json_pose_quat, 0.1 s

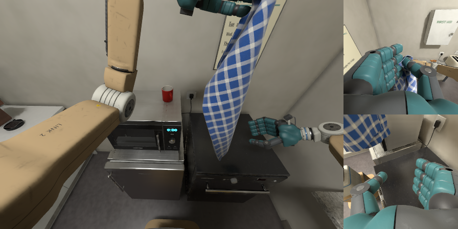R 534 -455 261, 38 75 -54, 89 -46 -1, 79, tips 0 -54 180, 43 51 183, 14 51 183, -14 51 183, -43 51 183. L 496 -174 828, 7 -98 -17, -100 -7 -1, 0, tips 0 16 181, 43 -5 184, 14 -5 184, -14 -5 184, -43 -5 184. Head 2 42. Camera 104 -4 794, 74 3 -67, 3 -100 0
{"right": {"position": [0.534, -0.455, 0.261], "rotation": [0.251, -0.750, -0.457, -0.406], "gripper": 0.079, "thumb": [0.000, -0.054, 0.180], "index": [0.043, 0.051, 0.183], "middle": [0.014, 0.051, 0.183], "ring": [-0.014, 0.051, 0.183], "little": [-0.043, 0.051, 0.183]}, "left": {"position": [0.496, -0.174, 0.828], "rotation": [0.437, 0.559, -0.524, 0.471], "gripper": 0.000, "thumb": [0.000, 0.016, 0.181], "index": [0.043, -0.005, 0.184], "middle": [0.014, -0.005, 0.184], "ring": [-0.014, -0.005, 0.184], "little": [-0.043, -0.005, 0.184]}, "head": [0.033, 0.732]}

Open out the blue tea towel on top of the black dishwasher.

{"right": {"position": [0.532, -0.455, 0.262], "rotation": [0.256, -0.745, -0.455, -0.414], "gripper": 0.080}, "left": {"position": [0.499, -0.173, 0.829], "rotation": [0.417, 0.532, -0.551, 0.490], "thumb": [0.000, -0.007, 0.170], "index": [0.043, 0.004, 0.179], "middle": [0.014, 0.004, 0.179], "ring": [-0.014, 0.004, 0.179], "little": [-0.043, 0.004, 0.179]}}
